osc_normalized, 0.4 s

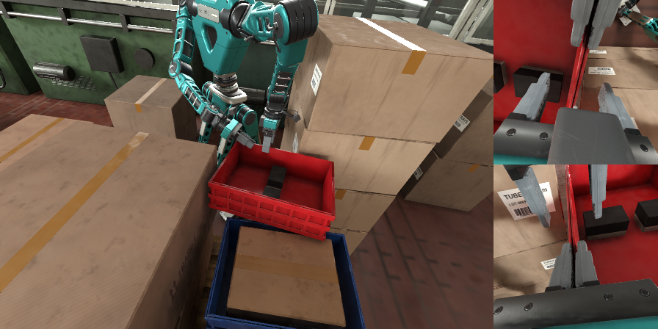R 113 341 790, -48 77 -42, 82 57 11, 8. L 70 398 805, 8 7 -99, -82 -57 -10, 71. Camera 629 905 1349, -50 -56 -66, -79 61 7

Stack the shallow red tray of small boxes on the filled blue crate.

[0.000, 0.000, 0.000, 0.000, 0.000, 0.000, 1.00, 0.021, 0.011, -0.309, -0.007, 0.013, -0.001, 0.72]
